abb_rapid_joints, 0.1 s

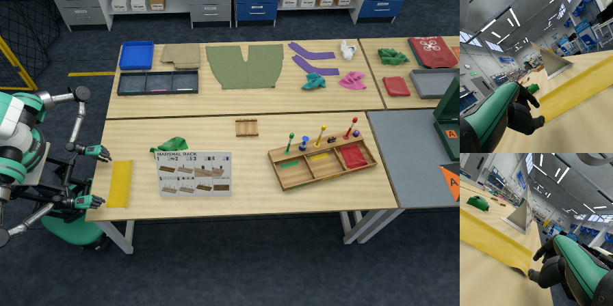R joints 34 83 -79 136 -42 -55 116, 410 -226 52, 56 10 -82, 83 1 56, 10, tips 15 29 124, 16 64 125, 7 44 74, -10 40 66, -22 39 60. L joints 77 39 -122 132 -22 -92 117, 403 55 52, 55 -10 -83, -83 0 -56, 9, tips 15 -29 124, 15 -64 125, 7 -43 74, -10 -41 66, -21 -39 59. Torso joints 259. Base. Camera 1101 -983 1725, 3 53 -84, 100 -4 0
T_ROB_R: MoveAbsJ [33.7,82.6,-79.5,136.2,-41.8,-54.8,115.7], vmax, fine, tool0;
T_ROB_R: g_MoveTo 9.9;
T_ROB_R: Set_thumb [14.7,29.0,124.1];
T_ROB_R: Set_index [15.6,63.6,125.1];
T_ROB_R: Set_middle [6.6,44.0,74.3];
T_ROB_R: Set_ring [-9.9,40.2,65.8];
T_ROB_R: Set_little [-21.6,39.4,59.8];
T_ROB_L: MoveAbsJ [76.8,39.4,-122.0,131.5,-21.9,-92.4,117.0], vmax, fine, tool0;
T_ROB_L: g_MoveTo 9.1;
T_ROB_L: Set_thumb [14.9,-29.3,124.3];
T_ROB_L: Set_index [15.4,-63.5,125.3];
T_ROB_L: Set_middle [6.6,-43.4,73.9];
T_ROB_L: Set_ring [-9.7,-40.5,65.5];
T_ROB_L: Set_little [-21.2,-38.8,59.4];
Set_torso [259.5];
Set_base [0.0,0.0,0.0];

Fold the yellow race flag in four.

T_ROB_R: MoveAbsJ [35.8,83.2,-77.9,137.8,-34.2,-52.1,112.4], vmax, fine, tool0;
T_ROB_R: g_MoveTo 12.2;
T_ROB_R: Set_thumb [14.7,26.9,124.1];
T_ROB_R: Set_index [14.6,66.6,125.1];
T_ROB_R: Set_middle [6.6,43.8,73.7];
T_ROB_R: Set_ring [-9.9,40.1,65.7];
T_ROB_R: Set_little [-21.5,39.4,59.9];
T_ROB_L: MoveAbsJ [79.2,42.5,-120.6,133.6,-17.8,-87.8,116.8], vmax, fine, tool0;
T_ROB_L: g_MoveTo 12.1;
T_ROB_L: Set_thumb [14.9,-26.8,124.3];
T_ROB_L: Set_index [15.4,-66.0,125.3];
T_ROB_L: Set_middle [6.5,-43.7,73.7];
T_ROB_L: Set_ring [-9.7,-40.5,65.7];
T_ROB_L: Set_little [-20.9,-38.8,59.3];
